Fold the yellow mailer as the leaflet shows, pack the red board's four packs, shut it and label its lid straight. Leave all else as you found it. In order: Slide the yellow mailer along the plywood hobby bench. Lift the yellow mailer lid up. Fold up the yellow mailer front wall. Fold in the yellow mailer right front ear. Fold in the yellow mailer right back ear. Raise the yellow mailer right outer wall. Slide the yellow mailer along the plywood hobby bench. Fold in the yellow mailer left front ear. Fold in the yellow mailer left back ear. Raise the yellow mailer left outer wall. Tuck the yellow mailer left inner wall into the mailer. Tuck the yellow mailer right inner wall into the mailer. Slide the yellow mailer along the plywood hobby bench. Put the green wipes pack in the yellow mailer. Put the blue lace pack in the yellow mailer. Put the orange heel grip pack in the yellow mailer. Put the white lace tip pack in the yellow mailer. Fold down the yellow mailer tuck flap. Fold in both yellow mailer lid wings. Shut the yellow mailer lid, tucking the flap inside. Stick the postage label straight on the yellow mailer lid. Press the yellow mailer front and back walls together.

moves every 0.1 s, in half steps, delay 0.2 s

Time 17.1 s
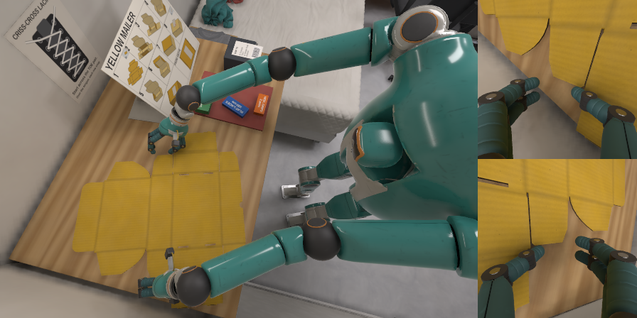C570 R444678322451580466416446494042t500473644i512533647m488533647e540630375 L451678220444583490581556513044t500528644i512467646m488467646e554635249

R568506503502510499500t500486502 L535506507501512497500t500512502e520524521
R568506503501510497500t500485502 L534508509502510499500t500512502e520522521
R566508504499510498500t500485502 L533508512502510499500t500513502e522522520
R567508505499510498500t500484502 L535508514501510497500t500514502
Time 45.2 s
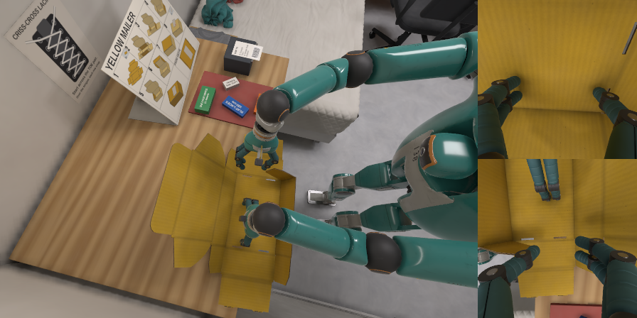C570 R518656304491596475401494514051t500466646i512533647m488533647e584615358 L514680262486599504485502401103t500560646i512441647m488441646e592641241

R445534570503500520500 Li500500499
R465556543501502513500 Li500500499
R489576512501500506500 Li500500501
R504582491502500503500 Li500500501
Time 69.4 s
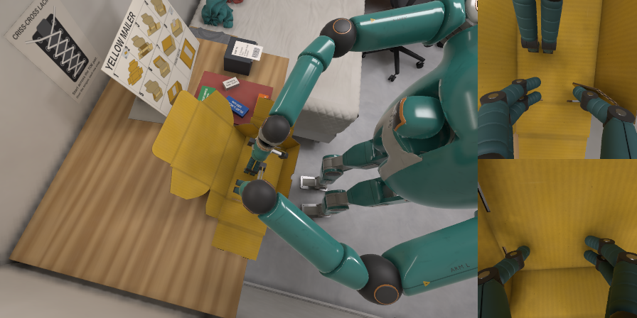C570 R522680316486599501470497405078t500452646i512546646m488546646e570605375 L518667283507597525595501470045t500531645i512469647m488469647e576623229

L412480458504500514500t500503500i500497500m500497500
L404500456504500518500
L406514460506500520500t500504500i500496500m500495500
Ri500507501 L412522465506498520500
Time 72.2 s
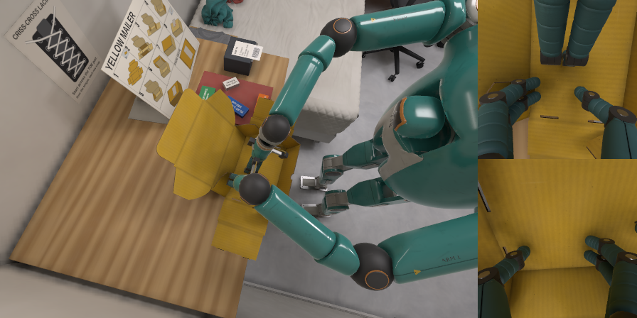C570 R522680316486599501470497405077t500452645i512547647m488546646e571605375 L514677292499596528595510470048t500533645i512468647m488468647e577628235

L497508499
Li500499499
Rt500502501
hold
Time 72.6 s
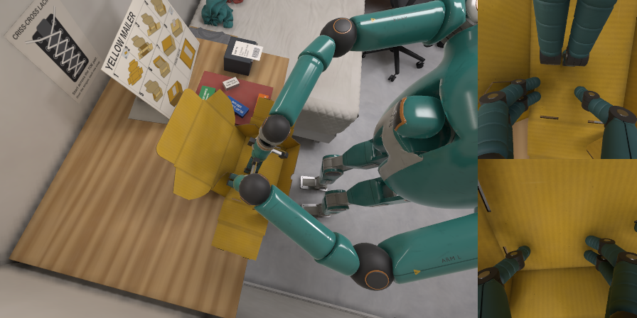C570 R522680316486599501470497405077t500452645i512547647m488546646e571605375 L514677292499596528595510470048t500533645i512468647m488468647e577628235

Li500499500
L500504481
L508504441499500494500i500499501
Ri500508500 L508500408497500492500
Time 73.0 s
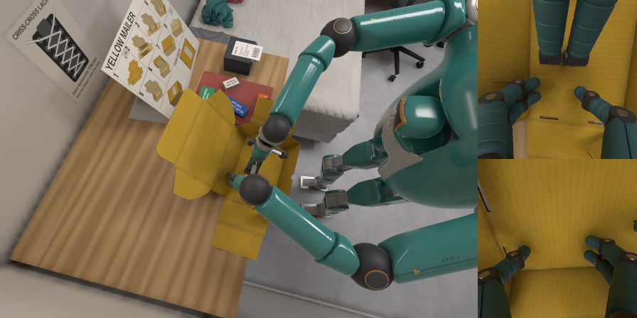C570 R522680316486599502470497405077t500452646i512547647m488546646e571605375 L514677291499596528595510470048t500533645i512468646m488468647e577628235

L490492398499500494500
Rt500502500 L478488401500500500500
L481486401504500510500i500501500e524482440
L497490408506500520500
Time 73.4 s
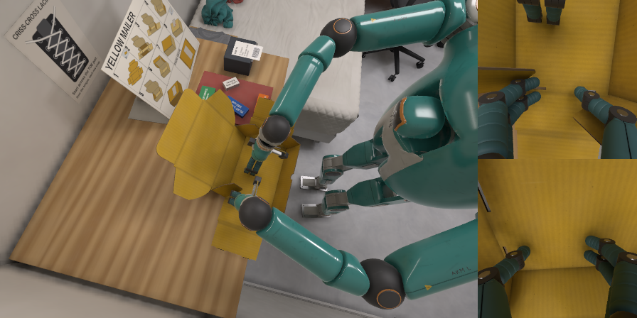C570 R522680316486599502470497405077t500452646i512547646m488546646e571605374 L515677275502596527595506470048t500533645i512467647m488468647e580626226

L512494424506498529500
L523500443507498533500
Rt500502501 L527502453509498537500
Ri500508501 L528502454509500537500
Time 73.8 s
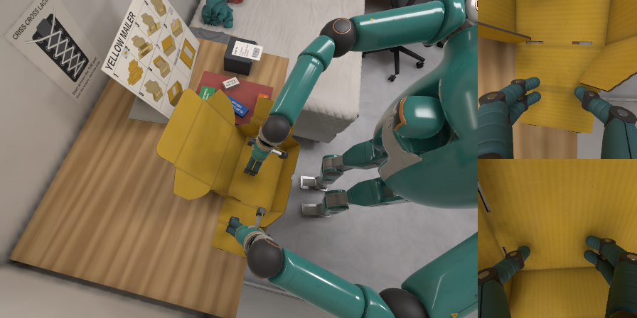C570 R522680316486599502470497405078t500452645i512547646m488546646e570605375 L514674255489595530594520471048t500533645i512468647m488468647e590625210

L530500453511500536500
L529504456511500536500
L527514457508498535500
L519530462507498531500
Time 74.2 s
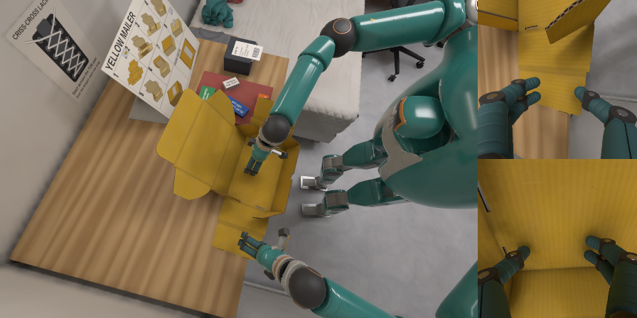C570 R522680316486599502470497405078t500452645i512547646m488546646e570605375 L520673245463586536584548474048t500533645i512468647m488468647e611628195

L499556479506500520500
L477566498503500508500
Rt500501501 L454540510
L452496514
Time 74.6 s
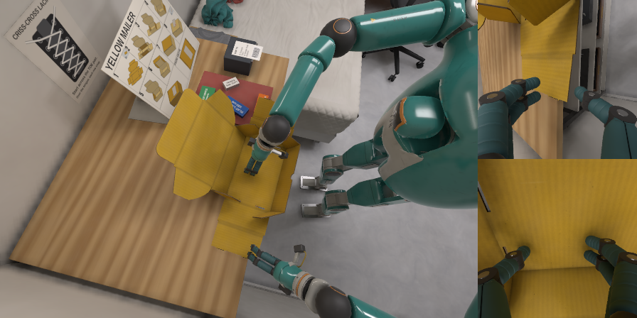C570 R522680316486599502470497405078t500452645i512547646m488546646e570605375 L524679238444573540571566477048t500533645i512468647m488468647e627633191

L471446511
L491414513
Ri500509501 L500404523
L504410540
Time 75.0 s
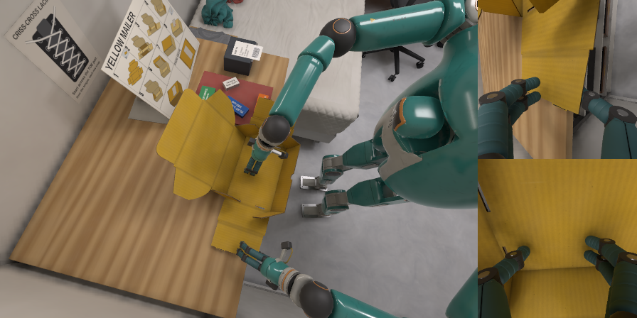C570 R522680316486599502470497405078t500452645i512547646m488546646e570605375 L516678240444573540571567478048t500534645i512468647m488468647e620635194

L501418554
Rt500502501 L499430567t500498500
L501442577
L505454587
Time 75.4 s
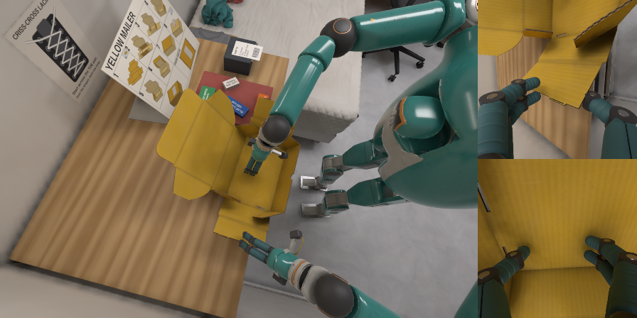C570 R522680316486599501470497405078t500452646i512547647m488546646e570605375 L517658248444573539571567478049t500535645i512468647m488468647e616628192

L509470593
L513486593
L516502586t500499500
L517514579
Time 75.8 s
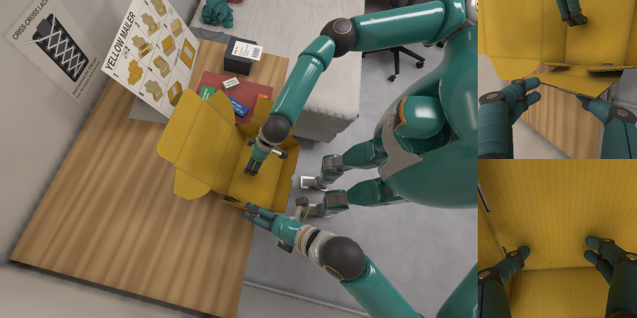C570 R522680316486599502470497405078t500452646i512547647m488546646e570605375 L519647267444573540571567478048t500533645i512468647m488468647e606627197

L514524571
L510526557
L503518531
L499508510
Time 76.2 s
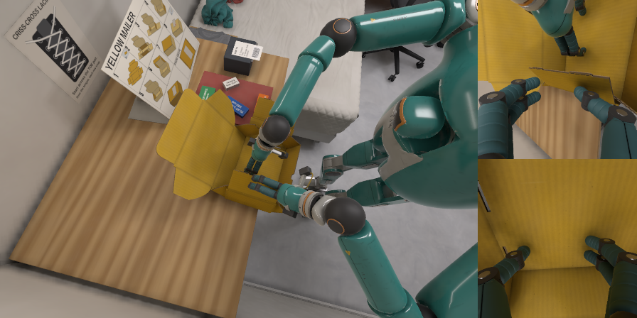C570 R522680316486599502470497405078t500452646i512547647m488546646e570605375 L523648284444573539571567478047t500532645i512468647m488468647e599632206

hold
L492498484t500502501
L482484445
L474478413t500503501
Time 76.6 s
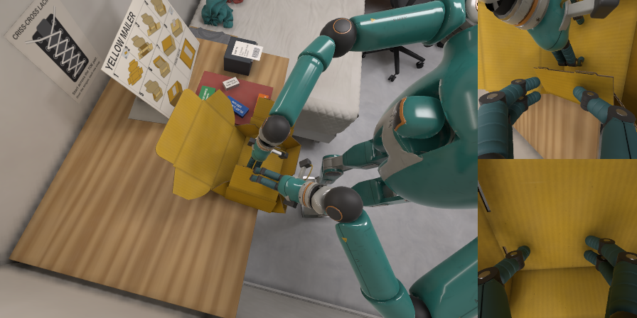C570 R522680316486599502470497405078t500452646i512547647m488546646e570605375 L524650288444573540571567478046t500531645i512468647m488468647e598634208

Rt500501500 L470488403t500503501
L470502403
L471512400t500502500
L475504403t500500499
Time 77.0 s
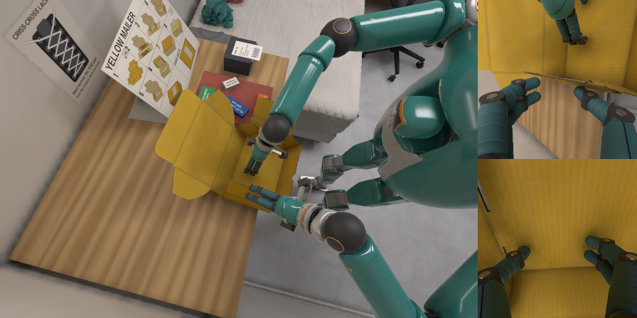C570 R522680316486599502470497405078t500452646i512547647m488546646e570605375 L520646273444573540571567478048t500533646i512468647m488468647e603628199

Ri500509500 L480472416
L487456437
L492474468
Rt500501501 L495496492
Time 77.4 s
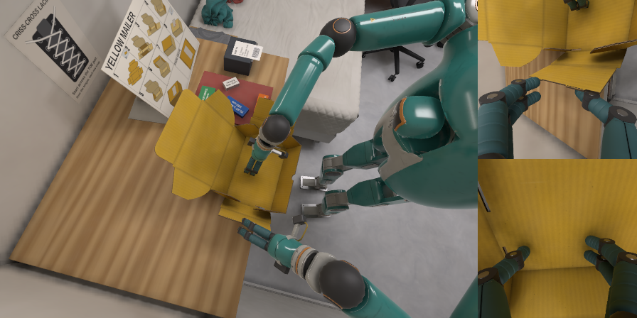C570 R522680316486599501470497405078t500452645i512547647m488546646e570605375 L516644252444573540571567478049t500534646i512468647m488468647e610622192

hold
hold
hold
R500488504 L500516496505504490500t500502500i500497500m500497500
R501448506t500503501i500502501m500498500 L502530492513506480500t500504500i500496500m500495500
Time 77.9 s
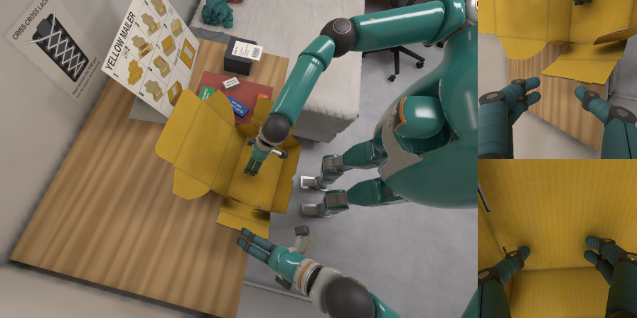C570 R522680316486599501470497405078t500452645i512547646m488546646e570605375 L515641248444573540571567478049t500534645i512468647m488468647e611620191

R499408506t500507500i500491500m500494500e494442525 L504532491516508476500t500509500i500491500m500491500
R502400511498500501500t500515498i500482499m500488499e496438524 L509532492513510475500t500503500i500496500m500496500
R500410526497496495500t500502499i500497499m500496500e500450533 L511536491513510475500t500509500i500490500m500490500
R493426545494492490500t500502500i500495500m500496501e503464546 L509540492515508474500t500504500i500496500m500496500
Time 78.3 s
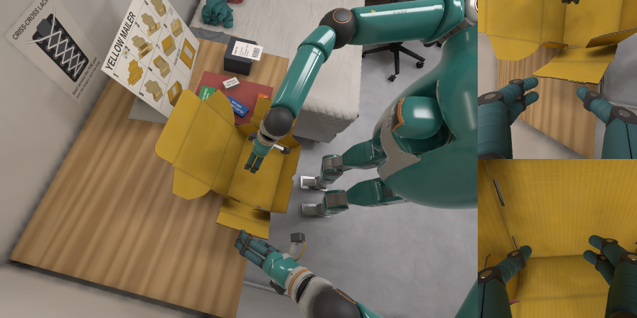C570 R521670317486599501470497405075t500455646i512550647m488545646e569599378 L515645247455575548578560480057t500538645i512464647m488464647e609621192

R484454569490488485500t500502500i500498500m500498500e505482561 L509538492515508474500t500511500i500489500m500489500
R481480587487486482500t500510499i500492500m500493500e509500567 L507534493513508475500t500504500i500497500m500496500
R482508584487486482500t500502500i500497500m500497500 L507538493513508475500t500510500i500490500m500490500
R484526569489488486500t500502500i500495500m500496500 L506534491514510477500t500504500i500496500m500496500
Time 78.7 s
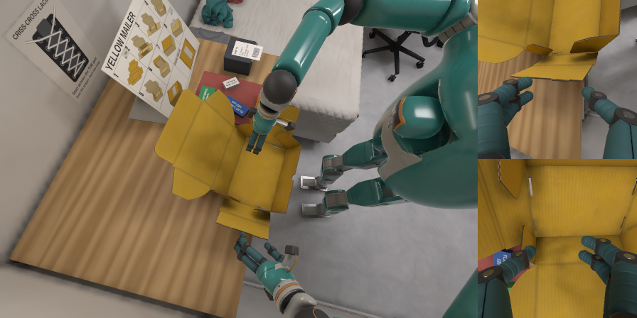C570 R520652326491600496475494403060t500462645i512541647m488538647e570590389 L518652245472576558586547480073t500545646i512456647m488456647e606623195

R492548540495492492500t500502500i500498500 L509542492515510474500t500511500i500489500m500489500
R496554517t500512498i500491499m500492499 L507540496513508475500t500503500i500497500m500497500
R499558503t500500501i500497500m500499500 L500536512511506479500t500509500i500490500m500490500
R500554500t500497501 L495532527508506486500t500507500
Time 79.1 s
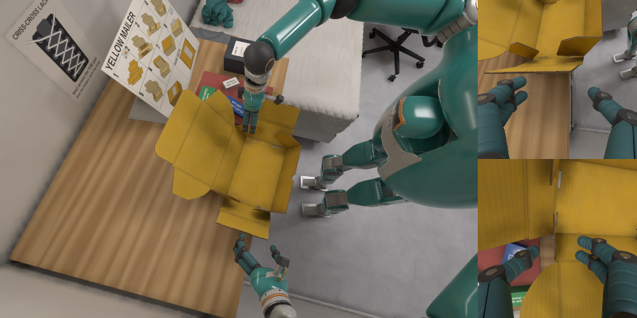C570 R517657341502599488483488402050t500467645i512535647m488533647e572595398 L520660244491573568592533477090t500554646i512447647m488447647e600625200

R500534500t500494501 L497522521m500494499
hold
R502504499
Rt500504500i500496500m500496500
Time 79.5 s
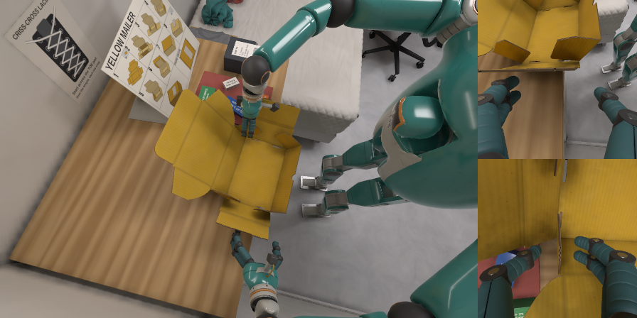C570 R517667341502599488483488402047t500468646i512532646m488531646e572600397 L520666248501569572594524475108t500563646i512438647m488438647e595627206

Rt500505500i500495500m500495500
Rt500505500i500495500
Rt500505500i500495500m500495500
Rt500505500i500495500m500495500
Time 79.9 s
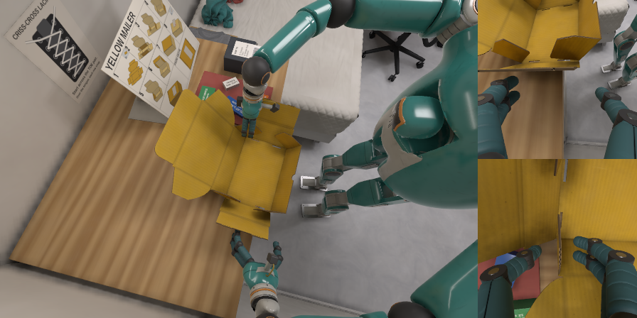C570 R517667341502599488483488402042t500470646i512529647m488529646e572600397 L520666248501569572594524475110t500564646i512438647m488437646e595627206

Rt500505500i500495500m500495500
Rt500505500i500495500m500495500
Rt500505500i500495500m500495500
Rt500505500i500495500m500495500
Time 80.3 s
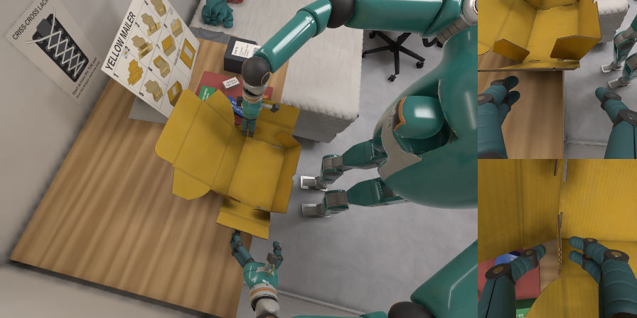C570 R517667341502599488483488402031t500476646i512524646m488523646e572600397 L520666248501569572594524475110t500564646i512438647m488437646e595627206

Rt500505500i500495500m500495500
Rt500505500i500495500m500495500
Rt500505500i500495500m500495500
Rt500505500i500495500m500495500
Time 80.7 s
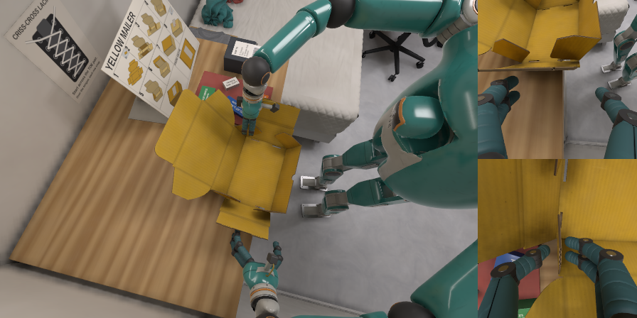C570 R517667341502599488483488402019t500482645i512518647m488518646e572600397 L520666247501569572594524475110t500564646i512438647m488437646e595627206

Rt500505500i500495500m500495500
Rt500505500i500495500m500495500
Rt500505500i500495500m500495500
Rt500505500i500495500m500495500
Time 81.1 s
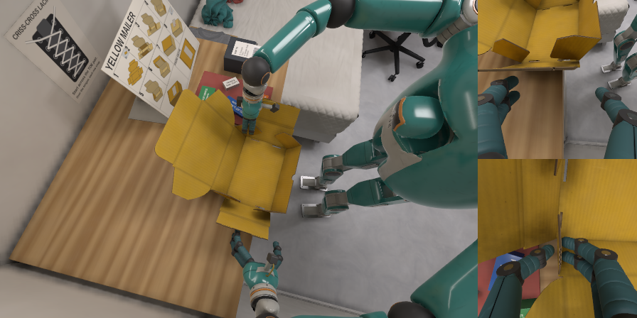C570 R517667341502599488483488402007t500488645i512512647m488512647e572600397 L520666247501569572594524475110t500564646i512438647m488437646e595627206

Rt500501500i500495500m500495500
Rt500509496i500493497m500493497
Rt500519490i500487493m500487493
Rt500526483i500482489m500481489
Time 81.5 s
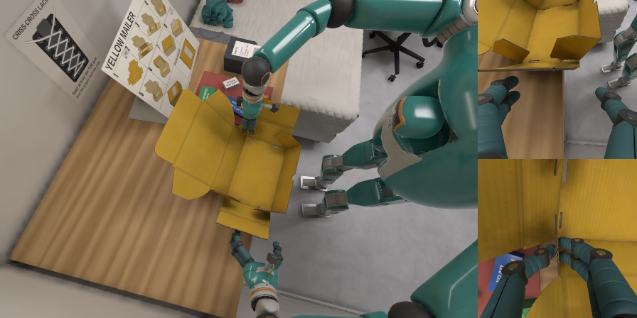C570 R517667341502599488483488402000t500491646i512508647m488508647e572600397 L520666248501569572594524475110t500564646i512438647m488437646e595627206

Rt500525484i500482490m500482490
Rt500525485i500481490m500481490
hold
hold
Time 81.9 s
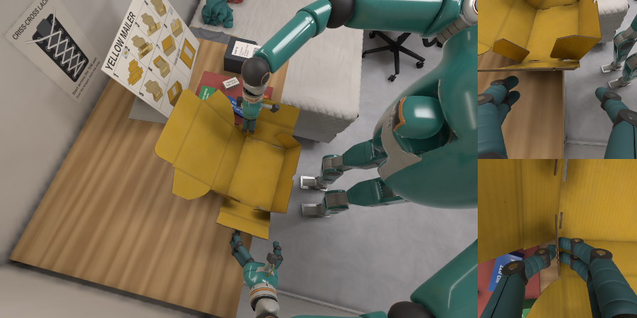C570 R517667341502599488483488402000t500493645i512507646m488507646e572600397 L520666248501569572594524475110t500564646i512438647m488437646e595627206

hold
L501500502
R503498501 L503498501
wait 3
R511502491509508506500 L503492512498498504500
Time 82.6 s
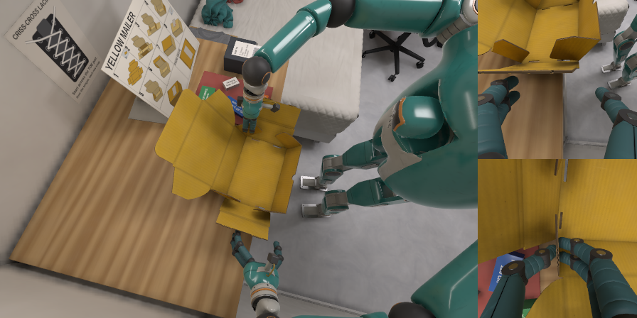C570 R518667341502599488483488402000t500493645i512507646m488507646e572600398 L521666248501569572594524475110t500564646i512438647m488437646e595627206

R520504483517516515500 L508482524495496508500
R525504480519520519500 L510476527494496509500
R524508482519520519500e495482489 L509478525492496510500t500502499i500497499m500497500
R523510483517516523500 L510480527492498510500
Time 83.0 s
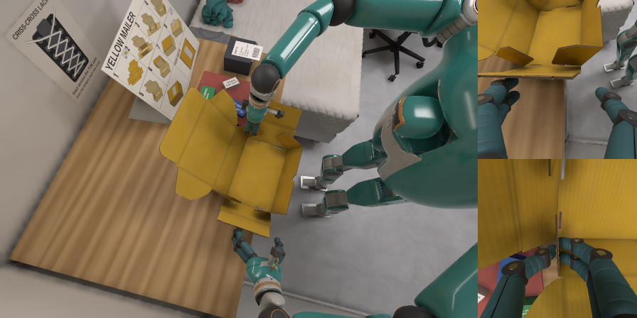C570 R520668339494600496476495403000t500493645i512507646m488507646e572599398 L522664251497571570593527477110t500564646i512438647m488437646e597627204

R523512483515514524500 L514486529492498510500t500504500i500496500m500496500
R525516487513512528500 L520488528490500511500t500505500i500494500m500495500
R523520488511510529500 L523490526489500512500t500502500i500496500m500498500
R521526492508508524500 L526492526487500510500t500505501i500491500m500494501
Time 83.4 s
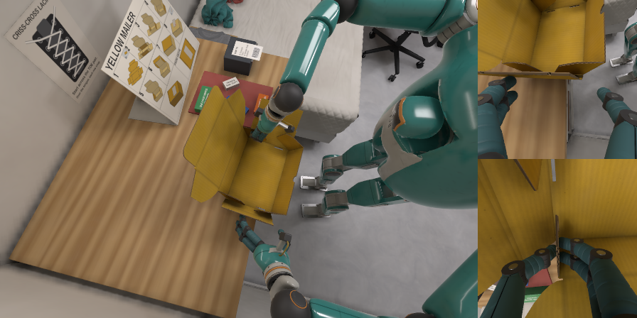C570 R524669336476597510464501407000t500493645i512507646m488507646e571596396 L524660257490575565592532476117t500567645i512434647m488433646e601627201

R517530494505504516500 L525494525489502509500t500506500i500492499m500495500
R509526499503502505500 L514496515493502507500i500494499m500496500
R501518502
Rt500524486i500479489 Li500499500
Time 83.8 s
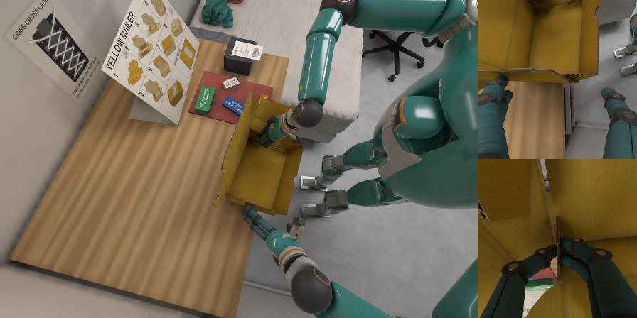C570 R528672334460590516460499408000t500494645i512508647m488506645e571597393 L529658262485580558589537473126t500574646i512424646m488427647e605626197

Li500500501
Li500503501
R497512507501500497500 Li500504501
L497500502i500504500
L495498503i500503500
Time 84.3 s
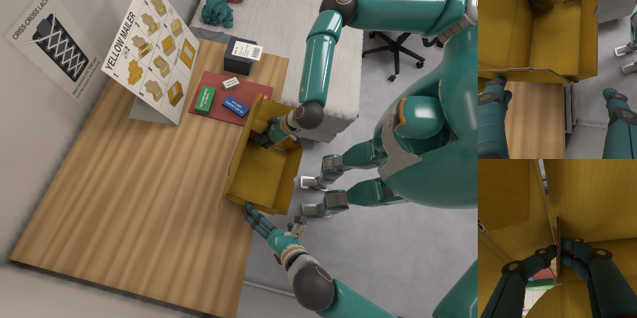C570 R528672333460590516460499408000t500494645i512508647m488506645e571598393 L530658262484580558589538472126t500575645i512422646m488426646e605626197

hold
hold
hold
Ri500478488m500482492 L515508524497490511500
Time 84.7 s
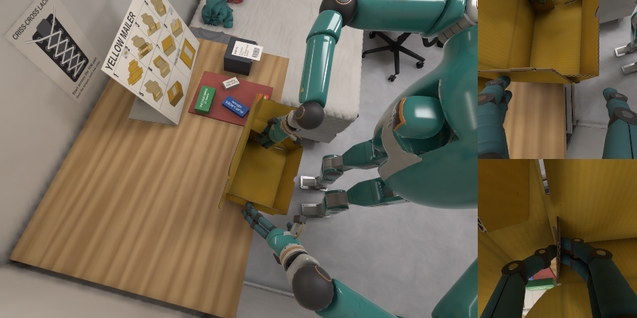C570 R528672333460590517460499408000t500494645i512508647m488506645e571598393 L529658262484580558589537472126t500575645i512427646m488426646e605626197

L527512547495480522500t500495500i500505500m500505500
L517510553492490529500t500494500i500506500
L496506550491504531500t500491500i500509500m500508500
L484508546486514527500t500500501
